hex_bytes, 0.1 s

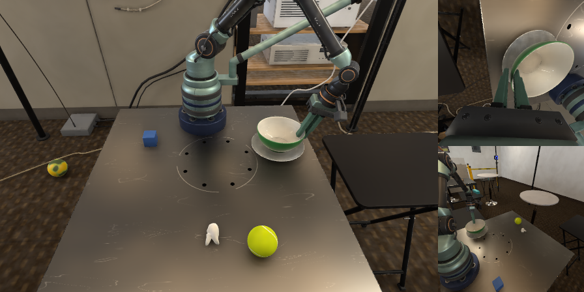R 264 509 674, -29 95 14, -96 -29 -1, 10. Camera 570, 0 64 77, 100 0 0

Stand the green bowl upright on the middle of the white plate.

8057FB810800800800FFF
